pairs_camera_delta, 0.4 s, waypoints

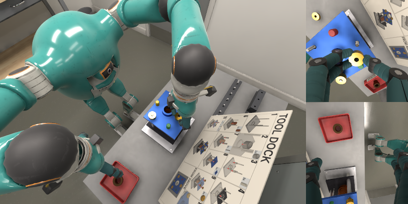R -150 150 393, -6 37 93, -78 -59 18, 126, tips 0 -75 146, 12 74 146, -12 74 147. L 84 45 451, 6 46 88, 23 86 -47, 16, tips 0 18 144, 12 -15 146, -12 -15 146. Base. Camera 634, -6 -47 -88

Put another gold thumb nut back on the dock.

R: position x=+0 y=+1 z=+0 thumb thumb_x=+0 thumb_y=+1 thumb_z=+0 index index_x=+0 index_y=+0 index_z=+0 middle middle_x=+0 middle_y=+0 middle_z=+0 | L: position x=+5 y=+0 z=+2 rotation rx=-0.1 ry=+0.1 rz=+0.2 grip=-14 thumb thumb_x=+0 thumb_y=-23 thumb_z=-11 index index_x=+0 index_y=+18 index_z=-8 middle middle_x=+0 middle_y=+18 middle_z=-8 | base forward=+0 left=+0 turn_left=+0.0
